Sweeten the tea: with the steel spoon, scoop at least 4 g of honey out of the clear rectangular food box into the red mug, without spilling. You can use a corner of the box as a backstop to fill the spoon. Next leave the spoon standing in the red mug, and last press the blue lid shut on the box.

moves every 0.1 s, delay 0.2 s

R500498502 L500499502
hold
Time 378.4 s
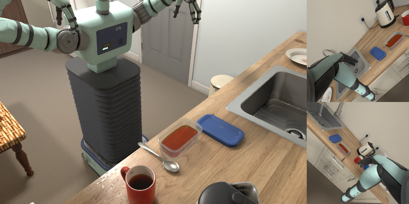C538 R432566436500600500570500429080t513490603i520589604m505589605e357568448 L532573473500600500430500571080t513510603i518411604m503410605e545554555

Ri501500500
Rm501500500
Ri502500500m502500500
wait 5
R500499502
R503499501501501499500
R508500499502501497500
R513501496503502494500
R518502493504503492500
R523502489505504489500
R527502485504504487500
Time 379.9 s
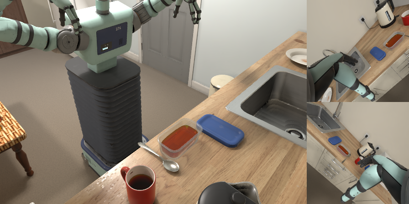C538 R437567434506600504568499427080t513490603i520589604m505589605e358567448 L532573473500600500430500571080t513510603i518411604m503410605e545554555

R530501481503504485500 L500498502
R533501475501504483500
R534500470498503481500
R533499467495503480500e504498499
R530498464492502479500e504497499
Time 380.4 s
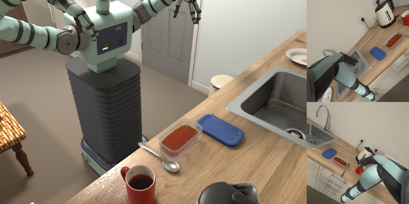C538 R454568422533594508561486422080t513490603i520589604m505589605e361565448 L532572473500600500430500571080t513510603i518411604m503410605e545554555

R527498464489500479500e504498498
R523498466486498480500e505498498
R518500469485496482500e506499497
R515501474483494484500e507499497
R511502481482492485500e507497498
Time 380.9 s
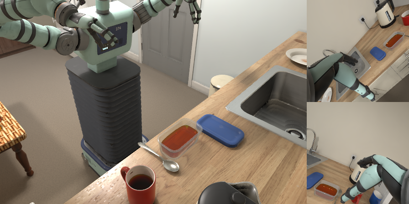C538 R470568401564577492550451428080t513489603i520589604m505589605e363564447 L532573473500600500430500571080t513510603i518411604m503410605e545554555

R507504488483490487500e507497498
R504506494484489489500e508497497
R501509500485488491500e508498497
R498511504488487493500e508499497
R496511507490487494500e508498498
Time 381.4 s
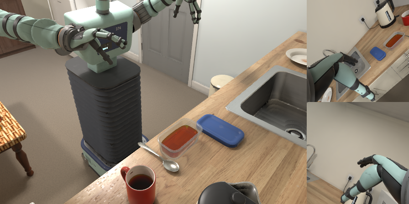C538 R476571393582556485546422458080t513489603i520589604m505589605e367563445 L532573473500600500430500571080t513510603i518411604m503410605e545554555

R495511510492488495500e508498498
R495510510494490496500e507498498
R495508509496491497500e506498498
R495505508497493499500e506498498
R497503506498496499500e505498499
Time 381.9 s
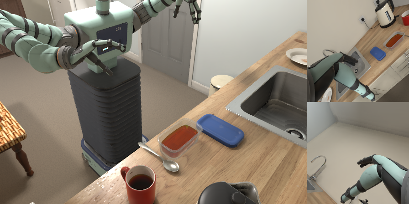C538 R474577396589546495544412482080t513489603i520589604m505589605e369563444 L532572473500600500430500571080t513510603i518411604m503410605e544554555

R499501504
R499498503500499500500
hold
hold
hold
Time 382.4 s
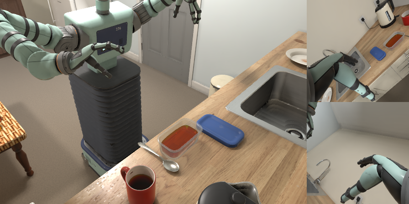C538 R473579398589545499544411486080t513489603i520589604m505589605e369563444 L532572473500600500430500571080t513510603i518411604m503410605e545554555

hold
hold
R500497503
R499496504
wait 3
R500500502 L500501501
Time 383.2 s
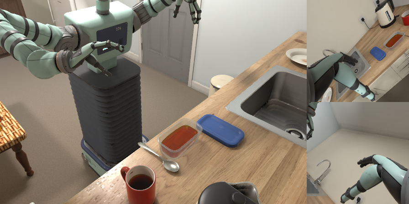C538 R472579398589545499544411486080t513489603i520589604m505589605e369563444 L532572473500600500430500571080t513510603i518411604m503410605e545554555

R501506501e500510496 L501506501e500504500
R501512501500500501500e497522494 L502512501e501508500
R501517500e495531493 L501518500e502515499
R500521500e493539491 L501522500500500501500e504519498
R500526501501500500500e490548489 L501526500e505521498
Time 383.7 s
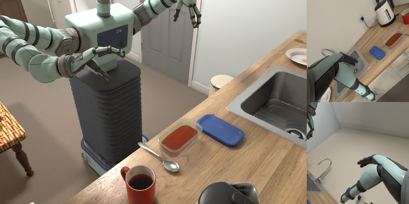C538 R473586398589546499545412486080t513489603i520589604m505589605e367571442 L532580473500600500430500571080t513510603i518411604m503410605e545557555

R501524502e494543490 L500524501e505520498
R500520503e501525496 L500520502500500500500e505520497
R499517504e505510502 L500517503e504519496
R499517504e507508503 L500518503e504520496
R499519503e508510503 L500519502e505521495
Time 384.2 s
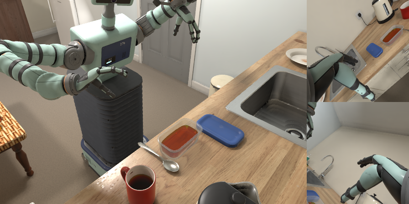C538 R474600397589546499545412485080t513489603i520589604m505589605e365588440 L533594472499600500430499571080t513510603i518411604m503410605e548568555

R499518502e508511503 L500518501e504521495
R500517502e508513503 L500517501501500500500e504521495
R500518502e507515503 L500518502e504521496
R499517503e507516503 L500518502e504521496
R499516503e507516503 L499517502e504521496
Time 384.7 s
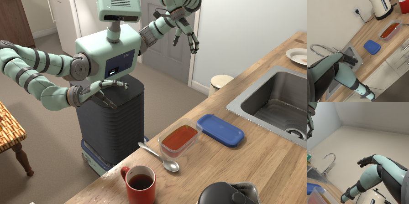C538 R474611397589546499545412485080t513489603i520589604m505589605e369594443 L533604472499600501430499571080t513510603i518411604m503410605e550580553

R499516503e507517503 L499517503e504521497
R499516502e507519503 L499516503e504521497
R499514503e506519504 L498514503499500500500e502520497
R498509504e506518507 L498509503e501519497
R498502504499500499500e504514505 L497503504499500499500e499512498
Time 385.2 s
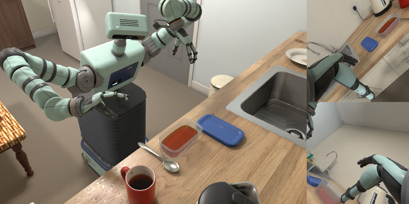C538 R473621398589546499545412485080t513489603i520589604m505589605e372602447 L532614473499600500430499571080t513510603i518411604m503410605e552591552

R498497504 L497498504e498503500
Le499499500
hold
hold
L502501500
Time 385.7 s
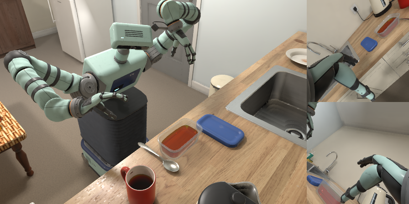C538 R472621399589545499544411486080t513489603i520589604m505589605e373605450 L531614474500600499430501571080t513510603i518411604m503410605e551593553

R501503501499499499500t500503501i500494501m500496500
R501510502498497495500t500509501i500488501m500491500e494520479
R502519502497494490500t500511501i500486501m500488500
R503527502496493487500t500512500i500489500m500488500
R504531503495492486500t500511500i500489500m500488500
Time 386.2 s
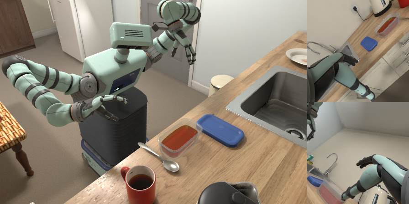C538 R473625399593538502538408491069t513498605i520577606m505581605e371612443 L531615474500600499430500571080t513510603i518411604m503410605e551593553

R506532504495492486500t500512500i500489500m500488500
R506531504495492485500t500513500i500489500m500488500
R506532503495492485500t500511500i500489500m500488500
R508532501495492486500t500510500i500494500m500495500
R512531497495492486500t500503500i500496500m500495500
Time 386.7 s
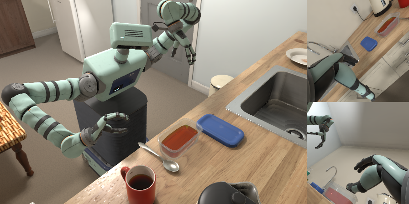C538 R477645400598508515508400505030t513517605i520559606m505561605e375631425 L532615474500600500430500571080t513510603i518411604m503410605e551593553

R515529494496492488500t500504500m500497500
R514521493497494491500t500503499i500497499m500497499
R511512494498497495500t500501500i500500499m500499500
R506504498t500501500i500501500
hold
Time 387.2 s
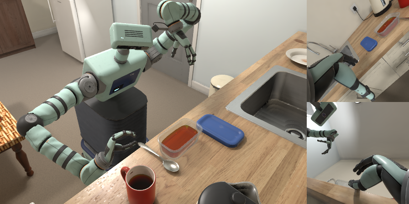C538 R483657397596492526489401511022t513521604i520556605m505557605e386653413 L532615473500600500430500571080t513510603i518411604m503410605e551593553

hold
hold
hold
hold
R499498501
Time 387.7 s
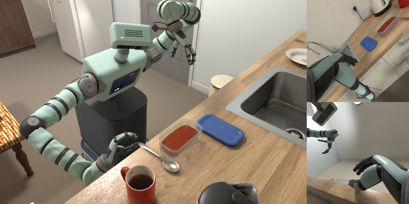C538 R483657397596493526490401511023t513522605i520557605m505557605e387654413 L532615473500600500430500571080t513510603i518411604m503410605e551593553

hold
R500498501
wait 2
R504498497
R509497493500501499500
R510497492
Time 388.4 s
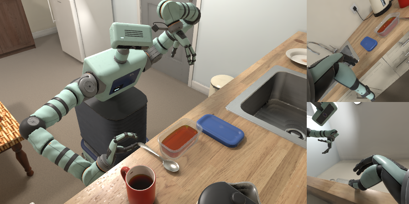C538 R483657396596493526490401511023t513522605i520557605m505557605e387654412 L532615473500600500430500571080t513510603i518411604m503410605e551593553

R509498493
R505498496
hold
hold
hold
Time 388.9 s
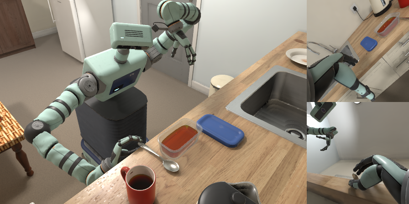C538 R488656392596492525489401511023t513522605i520557605m505557605e391657411 L532615473500600500430500571080t513510603i518411604m503410605e551593553

Rt500503500i500497500m500497500
Rt500505500i500495500m500495500
Rt500505500i500494500m500495500
Rt500505500i500494500m500495500
Rt500505500i500494500m500495500
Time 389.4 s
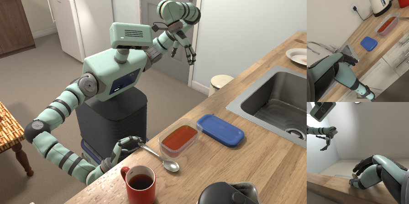C538 R488656392597492525489401511014t513526605i520553606m505553605e391657411 L532615473500600500430500571080t513510603i518411604m503410605e551593553

Rt500504500i500494500m500495500
Rt500505500i500494500m500494500
Rt500505500i500494500m500494500
Rt500505500m500495500
Rt500505498i499496498m500497498
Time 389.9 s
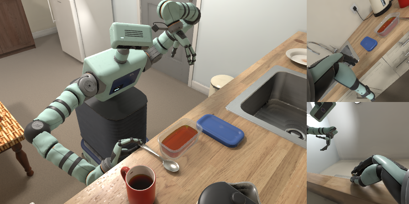C538 R488656392597492525489401511000t513532605i520545606m505545606e391657411 L532615473500600500430500571080t513510603i518411604m503410605e551593553

Rt501516493i497492496m499493495
Rt503526487i496488494m499488492
Rt504528485i496487493m499487492
R497499503i497487493
R493498505
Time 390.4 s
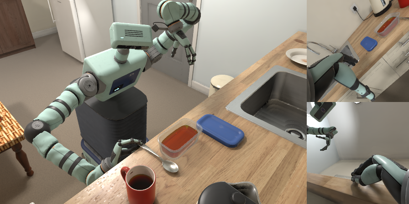C538 R487656392597492525489401511000t512534604i520542606m503544605e391657411 L532615474500600500430500571080t513510603i518411604m503410605e551593553

R492498505
R493499504i494488494
R496499504t505518492i495492497m501488494
R498498502t506516493i496493497m501488494
Ri496491496
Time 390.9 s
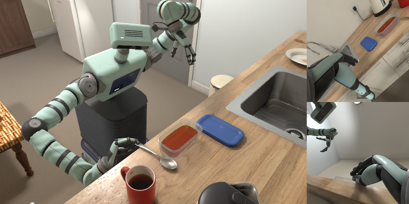C538 R484656394597492525489401511000t510536603i521541605m503545605e388655412 L532615474500600500430500571080t513510603i518411604m503410605e551593553

Rt506520491i496489495m502487493
R500498502t505517493i497491496m501489494
Rt502506498i500497499m500497499
Rt501500500i501500500m500501500
Rt500499500i500501500m498502500
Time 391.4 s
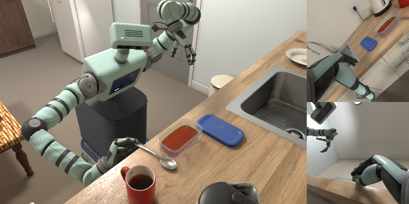C538 R484656394597492525489401511000t511535604i521542605m506545605e388655412 L532615473500600500430500571080t513510603i518411604m503410605e551593553

Rt500498499i500503500m499502499
Rt500498500i500504501m499502500
Rt501494500i500507500m499505500
Rt502493500i500508499m500506500
Rt502495501m501505500
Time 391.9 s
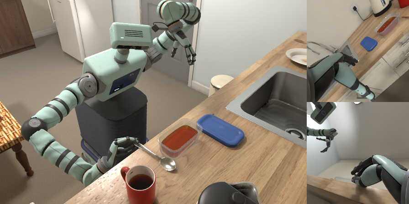C538 R484656394597492525489401511007t511530604i521548606m503550605e388655412 L532615473500600500430500571080t513510603i518411604m503410605e551593553

Rt501497501i499504500m502502500
hold
Rm501500500
R500498501
R502498499
R505498497
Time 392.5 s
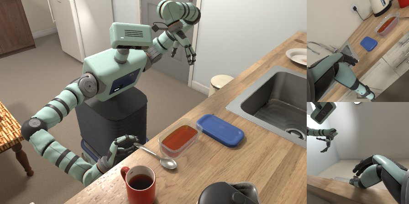C538 R484656394597492525489401511015t512525605i520553605m505553605e388655412 L532615473500600500430500571080t513510603i518411604m503410605e551593553

R506497496
R505496496
hold
hold
hold
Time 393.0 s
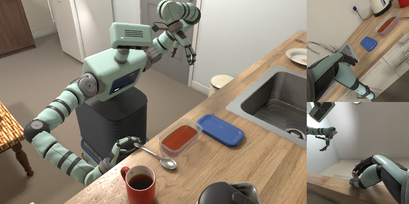C538 R487656391597492525489401511015t512525605i520553605m505553605e390657411 L532615473500600500430500571080t513510603i518411604m503410605e551593553

hold
R500499499500497500500
R501500496500495500500
R501500498500496500500
Rt499499500
R500498501
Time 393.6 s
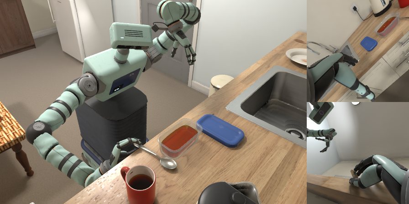C538 R487656390595492530488401510014t514526605i520553605m505553605e392659410 L532615473500600500430500571080t513510603i518411604m503410605e551593553

hold
Rt498498500
R498498502
R497498503
R498498503
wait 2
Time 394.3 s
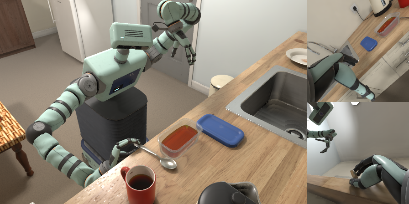C538 R486656390595492530488401510016t512525605i520553605m505553605e392658410 L532615473500600500430500571080t513510603i518411604m503410605e551593553

Rt500501500
hold
Rt501505500i500495500m500495500
Rt500505500
Rt500505500i500495500m500495500
Rt500505500i500494500m500495500
Rt500505500i500494500m500495500
